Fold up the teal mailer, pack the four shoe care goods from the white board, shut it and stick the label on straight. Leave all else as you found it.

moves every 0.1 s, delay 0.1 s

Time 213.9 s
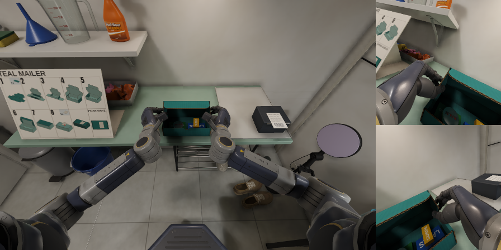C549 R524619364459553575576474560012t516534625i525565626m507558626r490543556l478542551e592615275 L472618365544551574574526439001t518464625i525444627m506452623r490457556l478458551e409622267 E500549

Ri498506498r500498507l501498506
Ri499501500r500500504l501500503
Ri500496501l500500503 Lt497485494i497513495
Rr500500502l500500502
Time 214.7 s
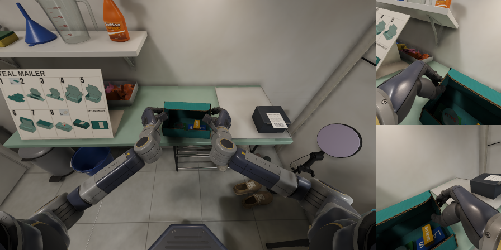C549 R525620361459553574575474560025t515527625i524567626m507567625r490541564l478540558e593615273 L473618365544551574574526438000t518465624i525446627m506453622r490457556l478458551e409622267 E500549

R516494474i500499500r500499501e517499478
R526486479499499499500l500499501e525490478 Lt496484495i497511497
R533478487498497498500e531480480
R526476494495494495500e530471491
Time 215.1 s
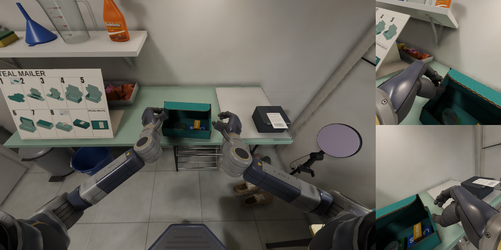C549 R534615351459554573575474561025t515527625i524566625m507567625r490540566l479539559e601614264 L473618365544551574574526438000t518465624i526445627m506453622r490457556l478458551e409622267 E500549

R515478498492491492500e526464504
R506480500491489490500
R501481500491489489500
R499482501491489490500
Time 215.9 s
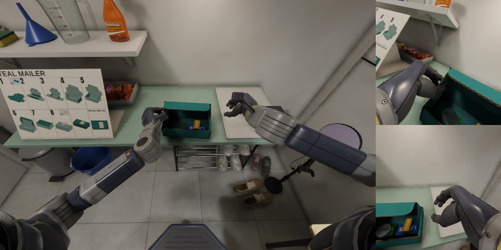C549 R539600350460581543545476586025t515527625i524566625m507567625r490540566l478539560e617581270 L473618365544551574574526438000t519464625i526444627m506452623r490457556l478458551e409622267 E500549

R493484502491488490500
R489486501492489489500
R483488501494489489500
R475490501496488488500e484472524
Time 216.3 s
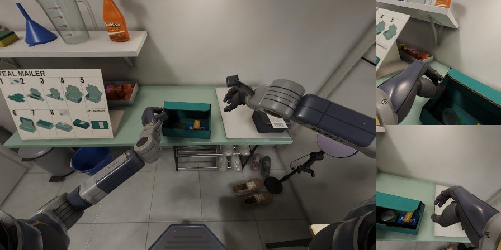C549 R536594351467591526525482595025t515527625i524566625m507567625r490540566l478539560e617565276 L473618365544551574574526438000t519464625i526444627m506452623r490457556l478458551e409622267 E500549

R469492502498488488500e478474528
R463495503499488488500e473480531
R458497504500487488500e468482532
R456499503500487487500e462483532
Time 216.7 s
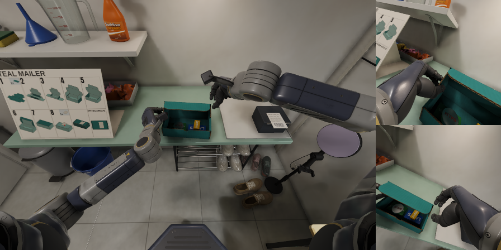C549 R522591352481596518504482598025t515527625i524566625m507567625r490540566l478539560e607554288 L473618365544551574574526438000t519464625i526444627m506452623r490457556l478458551e409622267 E500549

R458499502500489488500e463486528
R474499501501493493500 Lt495485494i495514495
R492499500
hold
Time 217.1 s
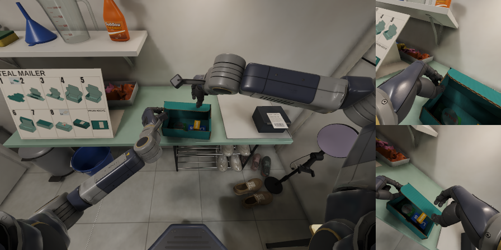C549 R509591353492598516488483598025t515527625i524566625m507567625r490540566l478539560e594548299 L473618365544551574574526438000t519464624i526444627m506452623r490457556l478458551e410622267 E500549

hold
R493503508493502499500t500497500i500504500m499503500
R486506515486503497500t500489500i500512500m499511500
R482507517484504496500m500511500
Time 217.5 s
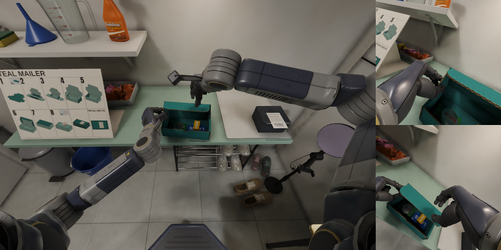C549 R507592355493599509489490599028t515525625i524568625m506568625r490540566l478539560e591548301 L473618365544551574574526438000t518463624i525444627m506452623r490457556l478458551e409622267 E500549

R482508516485504496500
R484511515486503496500
R488515515488502496500e467505512
R494519510493502498500e481506507 Lt494486495i497513496m500502499
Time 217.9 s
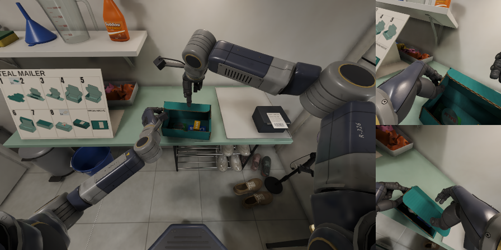C549 R500596361499599487494513599047t515516625i524578625m507578625r490540566l478539560e576549308 L473618365544551574574526438000t518463624i525445627m506452623r490457556l478458551e409622267 E500549

R499519505
R501512501500500500500
R501504500
hold
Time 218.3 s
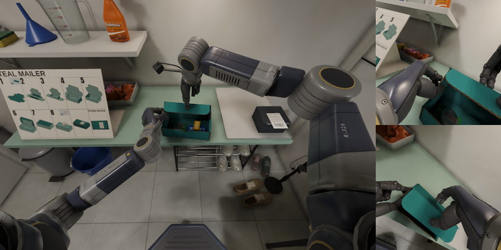C549 R499603364500598482496518598048t515515625i524578625m507578625r490540566l478539560e571552310 L473619365544551574574526438000t518464624i526445627m506453623r490457556l478458551e409622267 E500549

hold
Rt500502499 Lt496489496i497509497m500501499
Lt498496499i499503499m500501500
Lt500501500i500499500m500499500
Lt500502500i500498500m500498500
Lt499503500i500497500m500496500
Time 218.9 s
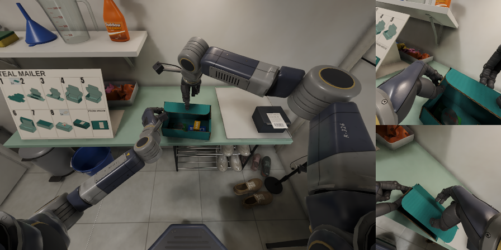C549 R499603364500598482496518598048t515515624i524578625m507578625r490540566l478539560e571552310 L473619365544551573574526438002t519465625i526444627m506452623r490457556l478458551e409622267 E500549

Rt499502500 Lt499504500i500496500m500495500
Lt498510500i499485499m500486502r500502504l500502504
Rt500502500 Lt497507500i499487499m500486502l500501503
Lt497503500i498494498r500502507l501502506
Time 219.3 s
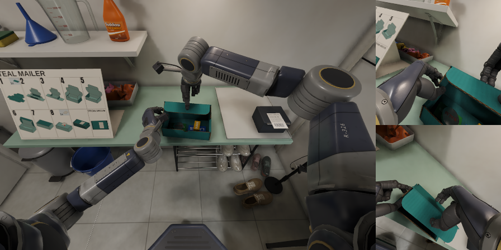C549 R499603364500598482496518598048t515515624i524578625m507578625r490540566l478539560e571552310 L473620365544552573573526437009t518468625i526440627m506448622r490457556l478458551e409622266 E500549

Li498502499m500495501l500500503
Rt500502501 Lm500498501r500500502l500500503
Lr500500502l500500502e510511492
Lr500500502e521520483
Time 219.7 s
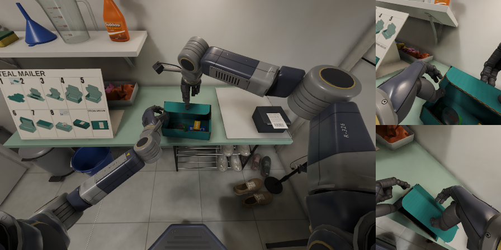C549 R499603364500598482496518598047t515516624i524578625m507578625r490540566l478539560e571552310 L473620365544552573573526437024t515473625i524433626m506435625r490459563l478460557e409622267 E500549

Lm500499500e526521481
Lr500500502l500500501e527518481
Le527516483
L500499499r500501501e526513485
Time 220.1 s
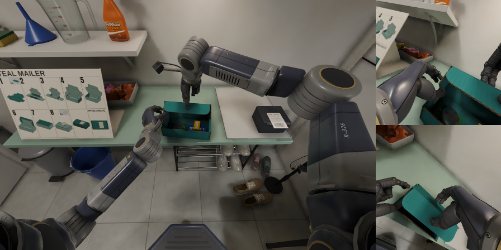C549 R499602364500598482496518598046t515517625i524578625m507578625r490540566l478539560e571552310 L473619365544552573573526437024t515473625i524433626m506434625r490459565l478460558e419630259 E500549

Rt500500499 Ll501501501e525511486
Le523508488
Le520506490
L498501493
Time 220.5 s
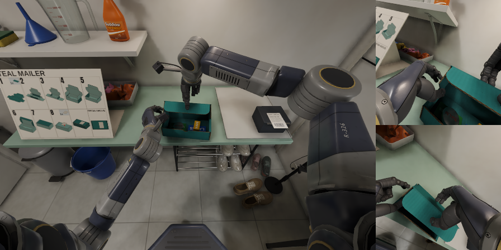C549 R499603364500598482496518598046t515517624i524578625m507578625r490540566l478539560e571552310 L473619365544553573573526437024t515473625i524433626m506433625r490460566l479461560e430635252 E500549

Rt500499500 L494503483
L487500475
L480495472
L473488478500501501500
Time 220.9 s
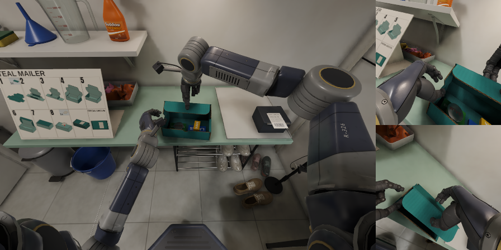C549 R499603364500598482496518598047t515516624i524578625m507578625r490540566l478539560e571552310 L470620358544552573573526437024t515473625i524433626m506433625r490460566l479461560e440638240 E500549

L468482488498503504500
Rt500499501 L471482497496507508500
L480486501495510511500
R500506496503500500500 L487490503494512512500
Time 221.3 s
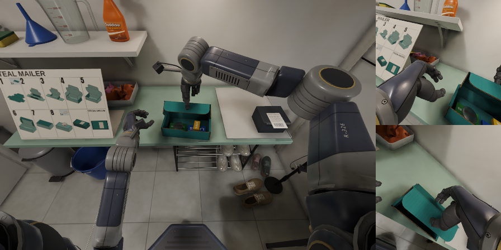C549 R499603364500598482496518598047t515516624i524578625m507578625r490540566l478539560e570552310 L459615353544556570570527434024t515473625i524433626m506433625r490460566l479461560e444638236 E500549

R500514491508500501500 L492492503494512513500
R500520491511500501500 L494494503494512513500
R501522495511500501500 L495495502493512513500
R501517498507500500500t500501500e505505499 L494495503493512513500
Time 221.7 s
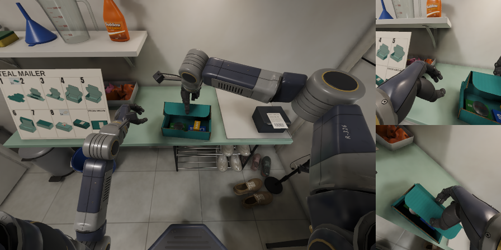C549 R499607362500600492496508600049t515515625i524578625m507578625r490540566l478539560e574554309 L453611354544571555549533419024t515473625i524433626m506433625r490460566l479461560e430636247 E500549

R501508499 L494495504494512513500
Ri500499500m500499500 L494495504494512513500
Rt500509499i500496500m500496500r500500499l501501499 L494494503493512513500
Rr500500497l501501498 L495494502493512513500
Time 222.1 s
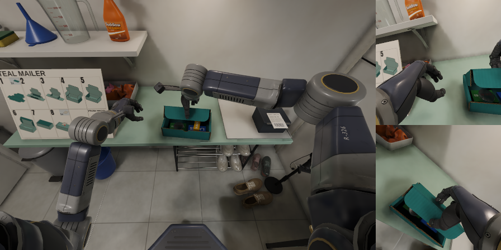C549 R499611362500600498495502600051t515512625i524578625m507578625r490540566l478539560e575555309 L450610355537584540526532409024t515473625i524433626m506433625r490460566l479461560e416629258 E500549

Rt500508499l501500497 L496495502494512512500
Rt500508499i499496499m500498499r500500497l500500497 L497495502494512512500
Rr500500497 L497495501494511513500
Rt500507499l500500498 L496495501494511513500
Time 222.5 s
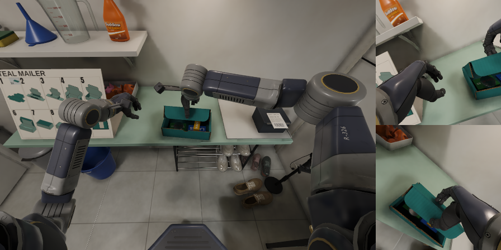C549 R499611362500600498496502600048t515514625i524577625m507576625r490540563l479539557e575555309 L448608356526593525503525403024t515473625i524433626m506433625r490460566l479461560e406620267 E500549

Rt500505500i500498500m500499500r500501498l500501498 L496496502494512513500
Rt500504500 L496496502494512513500
Rt500503500i500499500m499500500r500501500l500501500 L496496501494512513500
Rt500503500m500501500r500500501l501500501 L498496501495509509500
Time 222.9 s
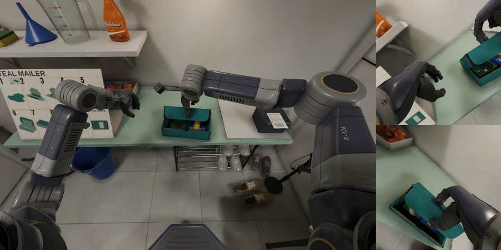C549 R499612362500600498496502600048t515514624i524577625m507576625r490541560l478540555e575555309 L446607356512598515485517403024t515473625i524433626m506433625r490460566l479461560e400610275 E500549

Rt500502500i500499500r500500502l501499502
Rr500500502l501499502 L500499499
Rt500504500
Rt500507500i500497500m500498500
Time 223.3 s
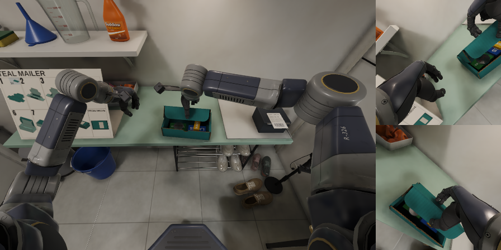C549 R499611362500600498496502600049t515513625i524577625m507577625r490541562l479540556e575555309 L444606356503600509473509404024t515473625i524433626m506433625r490460566l479461560e398605278 E500549

Rt501508499i500496500r500500498l500501498
R500504497505501500500r500500497
R499509492512501501500t500506500i500497500
R499512488515501501500t501504500i500498500r500501499
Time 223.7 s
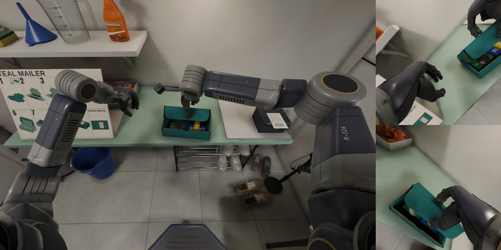C549 R499611362500600499496501600048t515514625i524577625m507576625r490541562l479540556e576555309 L444606356503600509473509404024t515473625i524433626m506433625r490460566l479461560e398605278 E500549

R498513487516502501500t501503500m500501500e499506501
R499514488517501501500t501502500i500499500r500500501l500500501e498507501
R499515489517500500500r500499502l500499502e496510502
R500517490516500500500t501502500e492514503
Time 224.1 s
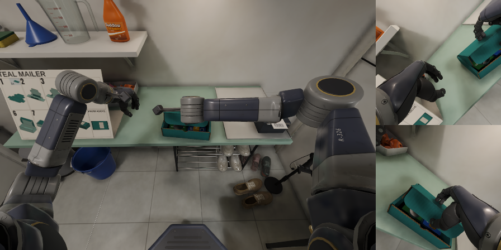C549 R498617358499597524498476597048t515514624i524577626m507577625r490542560l479540555e576557309 L444606356503600509474509404024t515473625i524433626m506433625r490460566l479461560e398605278 E500549

R499517489516500501500t501502500r500500502l501499502
R499513490512500501500r500500502
R499506494506500501500t501504500m500498500
Rt501506499i499495499m500496499r500500499l500501499
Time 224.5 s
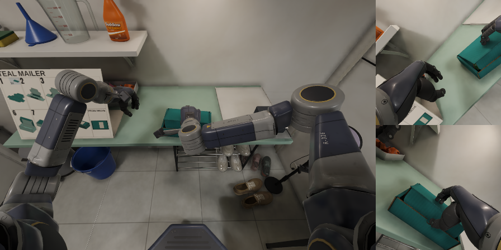C549 R498622355499589545499455589050t515514625i524579626m507579625r490541563l479539557e574563310 L444606356503600509474509404024t515473625i524433626m506433625r490460566l479461560e398605278 E500549

Ri499494499m500495499r500500497l500501498
Ri499495499r500500498l500500498
R501502496496500500500t501502500i500498500m500498500l500499500
R502504492490500499500t500499500i500501500m500501500r500500502l500500501
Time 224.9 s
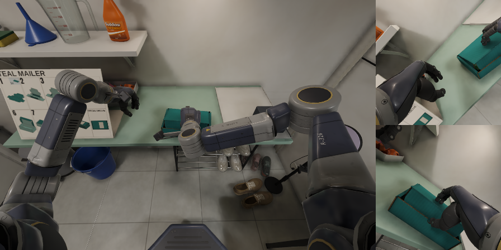C549 R498623354498588547499453588048t515515624i524578625m506578625r490541561l479540556e573564310 L444606356503600509474509404024t515473625i524433626m506433625r490460566l479461560e398605278 E500549

R503504490487500499500t500497500i501503500m500503500l500500502
R505504490486500500500t499494500i500504500m500503500e508493497 Le500499501
R505504491485500500500t500494500i500504500m500503500
R503504492484500500500t500491500i500509500m500507500r500500501
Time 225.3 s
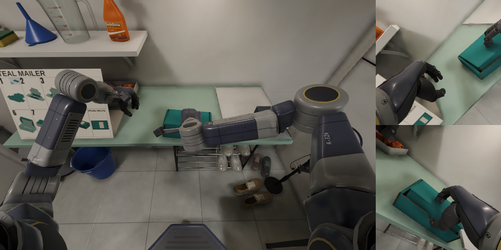C549 R499624351499595531499469595053t515514624i524581625m507583625r490541563l479539557e576562309 L444606356503600509474509404024t515473625i524433626m506433625r490460566l479461560e398605278 E500549

R502505494484499499500t500490501i500513500m499510500r500500502l500500501
R502504496484499499500t500492500i500509500m499508500
R503494498488500500500t500496500i499503500m499506500r500500502l500500502e504493498
R506480499e506486497 Le500499501
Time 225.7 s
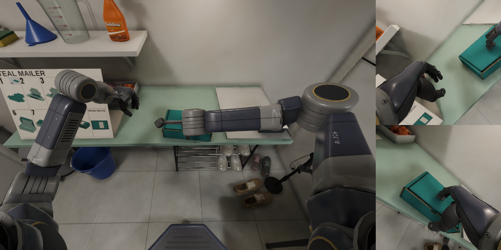C549 R500626348500599511498489599073t515504625i524592626m507591625r490541564l478539558e578561309 L444606356503600509474509404024t515473625i524433626m506433625r490460566l479461560e398605278 E500549

R514471501497501500500m500499500e513484494
R526471502495501500500i500499500m500497500e525483488
R537477502493501500500
R543481501492502500500m500498500
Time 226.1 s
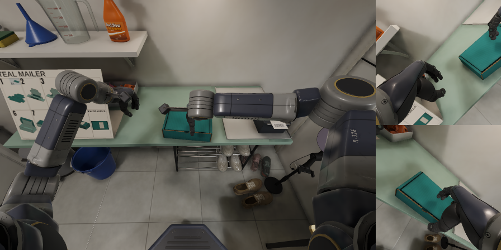C549 R506616347500600500499500600076t515502624i523592626m506594625r490541566l478539559e584555305 L444606356503600509474509404024t515473625i524433626m506433625r490460566l479461560e398605278 E500549

R544483501491502500500
R543483500492502500500e530492478
R542483501492502500500e525491479
R541482501492501500500e520494481
